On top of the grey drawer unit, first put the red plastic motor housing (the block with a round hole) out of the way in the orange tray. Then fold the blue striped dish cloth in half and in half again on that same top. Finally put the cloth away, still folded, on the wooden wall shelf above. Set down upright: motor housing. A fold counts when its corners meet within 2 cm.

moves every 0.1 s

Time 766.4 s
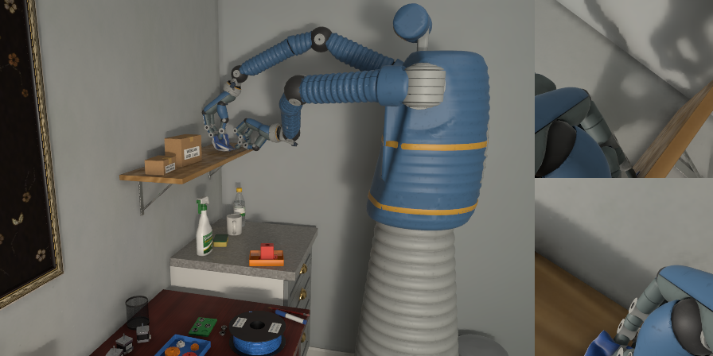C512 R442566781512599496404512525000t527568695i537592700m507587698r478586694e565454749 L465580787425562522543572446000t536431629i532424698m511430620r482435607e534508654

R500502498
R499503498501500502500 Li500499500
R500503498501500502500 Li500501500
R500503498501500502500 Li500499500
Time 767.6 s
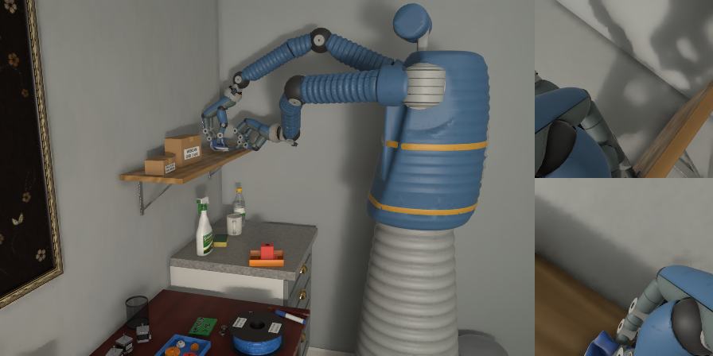C512 R439571782506600498403506525000t527568695i537592700m507587698r478586694e565455749 L465580787425562522543572446000t537430629i532423699m511430620r482435607e534508654

hold
hold
hold
hold
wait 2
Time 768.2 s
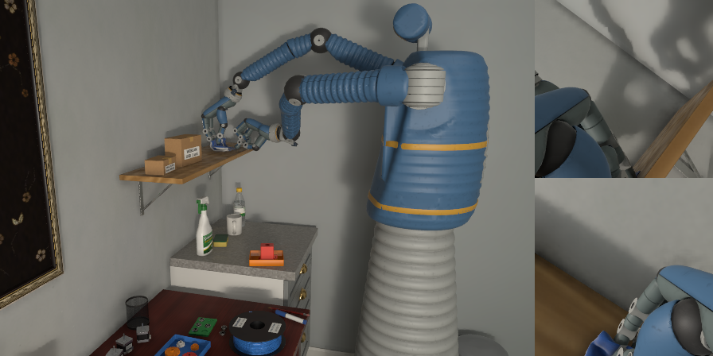C512 R439571782506600498403506525000t527568695i537592700m507587698r478586694e565455749 L465580787425562522543572446000t537430629i532423698m511430620r482435607e534508654

Rt501514495i500487496m501498499r500502500
Rt500499499i500498498m500506500r499509500
Rt499483502i500509500m500515502r500515500
Rt499477502i500513500m500516501r500510499
Rt499479502i500513501m500512501r500512500
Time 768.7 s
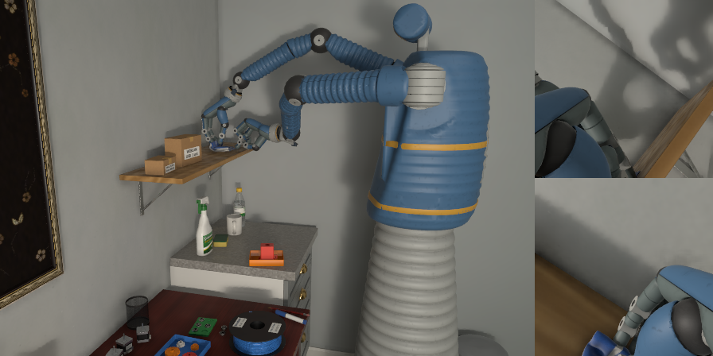C512 R439571782506600498403506525021t527553697i537600699m507601699r478599693e565455749 L465580787425562522543572446000t537430629i532423698m511430620r482435607e534508654

Rt500490501i500506500m500505500
Rt500498500
hold
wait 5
R501498498501500501500
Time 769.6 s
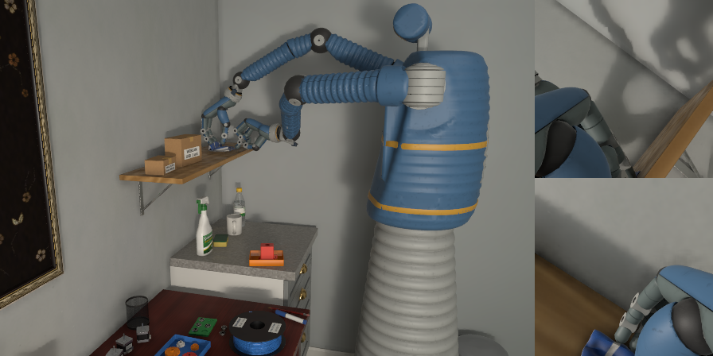C512 R439571782506600498403506525035t526544697i537606699m507606699r478606694e565455749 L465580787425562522543572446000t537430629i532423698m511430620r482435607e534508654

R499498498501500502500
R498497498501500503500
R497495499501500503500
R498494499501500503500
